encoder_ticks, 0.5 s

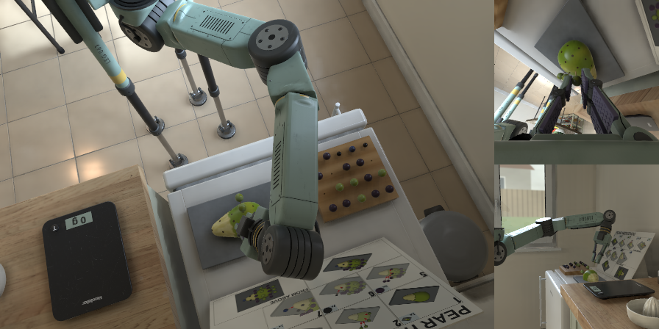R joints -27 107 90 66 54 113 -77, 739 -94 973, -42 -5 -91, 48 -86 -18, 16. Torso joints 617. Base. Camera 861 -132 1699, -30 14 -94, 59 81 -6
1744,3269,3072,2800,2667,3336,1173,16,617,0,0,2048

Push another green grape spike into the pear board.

1741,3259,3076,2814,2670,3328,1173,12,617,0,0,2048
